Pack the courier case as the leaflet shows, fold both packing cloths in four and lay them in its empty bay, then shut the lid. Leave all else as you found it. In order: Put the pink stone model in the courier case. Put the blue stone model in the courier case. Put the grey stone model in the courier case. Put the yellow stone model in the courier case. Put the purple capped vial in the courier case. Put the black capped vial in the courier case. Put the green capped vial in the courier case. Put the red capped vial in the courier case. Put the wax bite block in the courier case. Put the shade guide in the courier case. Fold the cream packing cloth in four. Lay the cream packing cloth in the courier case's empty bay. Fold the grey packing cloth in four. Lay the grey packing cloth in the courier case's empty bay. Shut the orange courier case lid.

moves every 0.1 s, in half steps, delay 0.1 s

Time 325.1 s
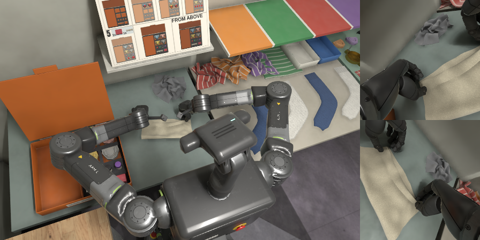C559 R525769413510598485446518582000t515540623i521555625m504555625r487549622l472552609e612700401 L476771408500600501510501400027t515474624i521432626m504432625r488433622l472431609e421697334

hold
L500500496t500501501
R502496496502496502500 L500498496t500502501
R502492496504492502500 L498494496
R502490494504492502500 L500490498
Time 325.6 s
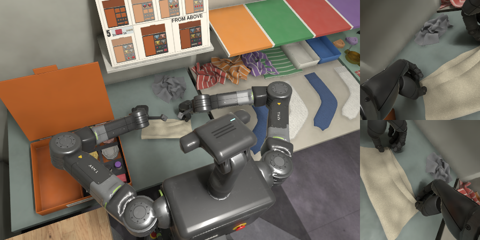C559 R526769412509599486444517581000t515540623i521555625m504555625r487549622l472552609e612700401 L476771408500600501510501400027t515474625i521432625m504431625r488431622l472430609e420697334

R500490494504492502500 L502490498
R502490494504492504500 L510492497t500500499
R502490496504492504500 L516494495t500499499e509492511
R502492496504492502500 L522496495498500500500e509492513
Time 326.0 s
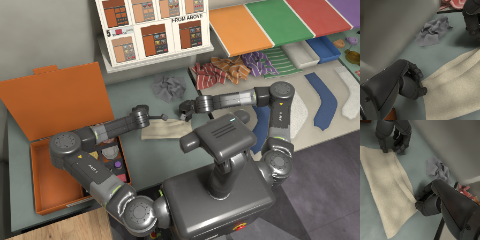C559 R526767412508599489439513578000t515540623i521555625m504555625r487549622l472552609e614700400 L477769408500600501510501401029t515475625i521432625m504431625r488431622l472430609e420696334

R502492494504492502500 L522496495
R503494492502492502500 L522500493
R501492492502490502500 L521498491
R501494492502490502500 L523498491498500500500
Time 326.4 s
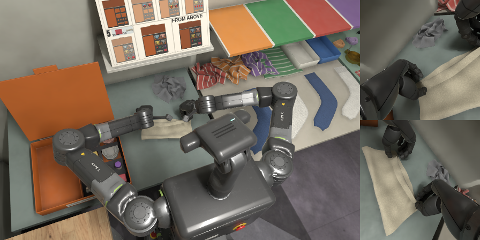C559 R526766411507599492434511575000t515540623i521555625m504555625r487549622l472552609e616699399 L481769407500600500510500401028t515475624i521432625m504431625r488431622l472430609e423695336

R501496492502490502500 L522498493
R503496492502490500500 L514502495
R503494490500492500500 L506504496
R501492490500492502500 L502504498
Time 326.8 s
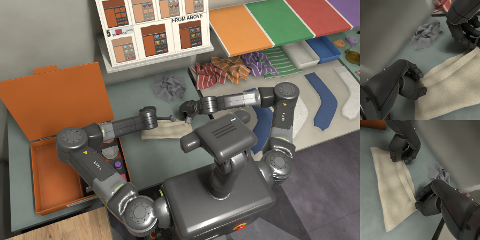C559 R527765410507600494429509570000t515540623i521555625m504555625r487549622l472552609e618699399 L485770406500600499510499401028t515475624i521432625m504431625r488431622l472430609e424696338

R501494490502490502500 L500504498
R503494492502490502500 L500506498
R503494492502492502500 L500506498
hold
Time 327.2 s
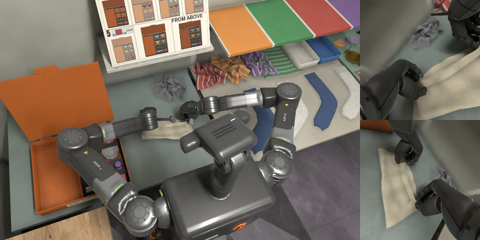C559 R527764408506600495424508565000t516540623i521555625m504555625r487549622l472552609e620698398 L485771406500600499510499401028t515475624i521432625m504431625r488431622l472430609e425697338

R500498498500498500500
hold
hold
Lt499508500
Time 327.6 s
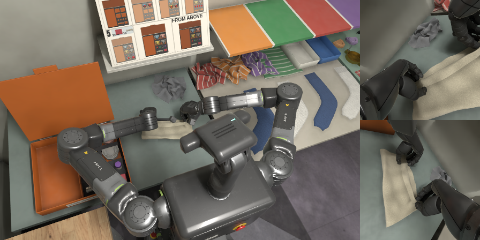C559 R527764408505600495423507564000t516540623i521555625m504555625r487549622l472552609e621698398 L485771406500600499510499401028t515475624i521432625m504431625r488431622l472430609e425697338

Lt499510500
hold
Lt499510500
Lt499509500
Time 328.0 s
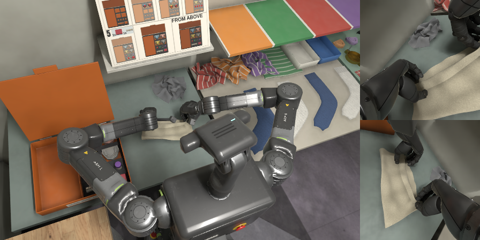C559 R527764408505600495423507564000t516540623i521555625m504555625r487549622l472552609e621698398 L485771406500600499510499401036t514483624i521432625m504431625r488431622l472430609e425697338

hold
Lt499505500
Lt499504500
hold
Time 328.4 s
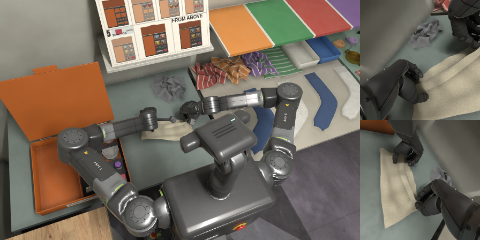C559 R527764408505600495423507564000t516540623i521555625m504555625r487549622l472552609e620698398 L485771406500600499510499401044t513491624i521432625m504431625r488431622l472430609e425697338

Lt500503500
Lt500503500
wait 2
R500498498500504500500 L500496498t499502500
R500500498500508500500 L500492498
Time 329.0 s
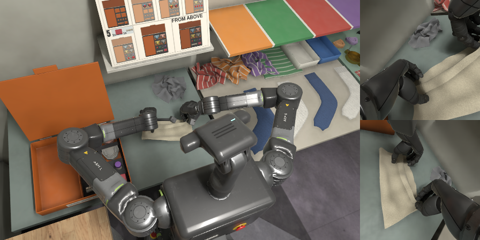C559 R527764408505600495423507564000t516540623i521555625m504555625r487549622l472552609e620698398 L485771406500600499510499401049t512496624i521432625m504431625r488431622l472430609e425697338

R500502498500510500500 L500490498
R500502496500510500500 L500488498t500502500
R500500496500510500500 L500488500
R500500498500508500500 L500490500
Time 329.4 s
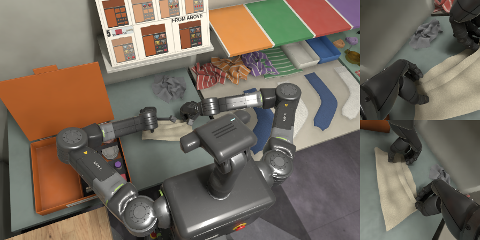C559 R527765408505600494428507569000t515540623i521555625m504555625r487549622l472552609e620699398 L485770406500600499510499401051t511498624i521432625m504431625r488431622l472430609e424697338

Lt500501500
L500496498t500501500
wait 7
R500500498500504500500 L497498492500502500500t504495500i500504500m500505500r500506500l500506500
R500502498500506500500 L495498486502504500500t504489500i500510500m500511500r500511500l500511500
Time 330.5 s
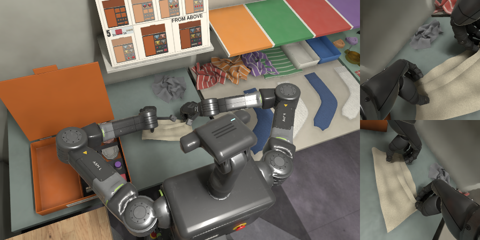C559 R527765408505600494430507571000t515540623i521555625m504555625r487549622l472552609e619700398 L485769406500600499510499401052t511499624i521432625m504431625r488431622l472430609e424696338

R500502496502506500500 L495498484502504500500t503488500r500505500l501506500
R500502496502506500500 L495498482502504500500t501486500i500504500m500505500r500506500l501505500
R500502496500508500500 L495498484502504500500t500485500i500503500m500503500
R500502498500508498500 L495498484502506500500t500485500m500501500e489492487
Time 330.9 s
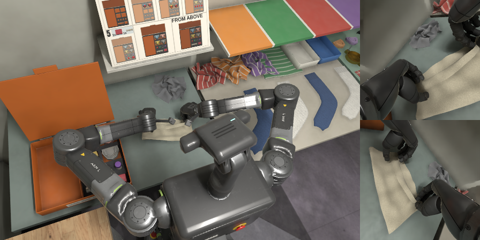C559 R527766408504600495433507574000t515540623i521555625m504555625r487549622l472552609e619700398 L484769403500600500507500400030t515487624i521441625m504441625r488439622l473438610e422696336

R500502498500506500500 L495498484t500486500
R500504498500506500500 L497498484500504500500t500486500
R502504498500506500500 L497498484500504500500t500496499i500502499m500501499
R500502500500506500500 L497498484502504500500t500498500i500500501m500501500
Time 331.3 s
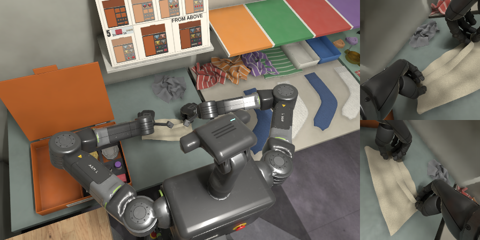C559 R527767408504600494437507578000t515540623i521555625m504555625r487549622l472552609e618701399 L483769400500600501504501400012t515470625i521443625m504442625r488442622l473440610e420695333

R500500498500506500500 L499500488502504500500t500499500i500499500m500499500
R498500498500506500500 L501504492t500494499i500501500m500501500
R500500498500506500500 L500506498t500498500i500500499m500499500
R500500500500508500500 L500508500t500498500i500501500
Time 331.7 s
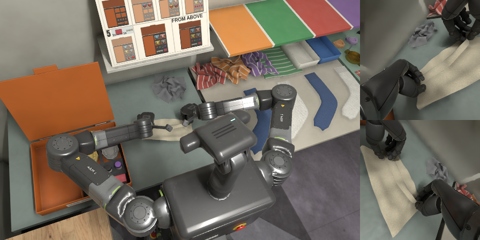C559 R527768408504600494441508580000t515540623i521555625m504555625r487549622l472552609e617702399 L483769398500600502501502400008t515466624i521443625m504443625r488442622l473440610e419696331

R500502498500506500500e494498502 L500506500t500496499i500502499m500501500
R500502498500506500500e494498502 L500504498t501491497i500505498m500502499r500506500l500507500
Re496498502 L500502498t500500501i500499500m500500501r500500499l500501500
Lt500503501i500497501r500499500
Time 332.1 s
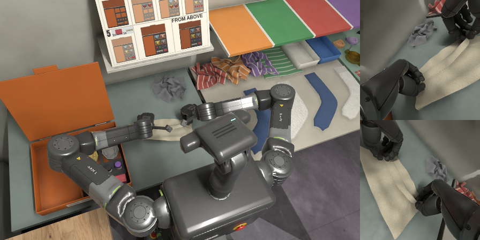C559 R527768408504600493445508583000t515540623i521555625m504555625r487549622l472552609e616702399 L483771398500600502501502400001t515461623i521446624m504443625r488443622l472441610e419697332

hold
Li500497501r500498500
Li500498501
Rr500501500 Li500498501m500498500
R502498500502500502500t500497501i500504501m500506501r499509501l498508502 Li500498501
